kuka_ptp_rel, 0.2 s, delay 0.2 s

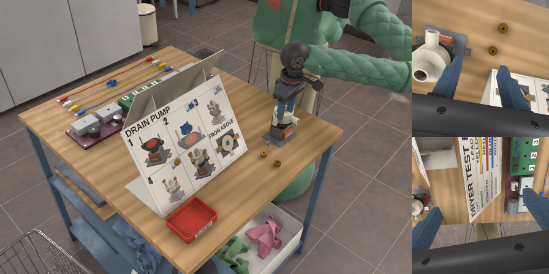R joints 101 34 -70 97 -77 115 -113, 750 -116 469, 0 0 -100, 0 -100 0, 110. L joints 77 56 -69 114 87 -102 138, 713 291 192, 0 0 -100, 99 -13 1, 48. Torso joints 698. Base. Camera 1681 645 948, -62 -43 -65, -57 82 0

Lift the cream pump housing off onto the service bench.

R: PTP_REL {A1 -0.03, A2 -0.03, A3 -0.03, A4 -0.09, A5 -0.04, A6 -0.01, A7 -0.07}
L: PTP_REL {A1 -0.91, A2 0.43, A3 0.24, A4 3.98, A5 0.34, A6 0.30, A7 2.81}
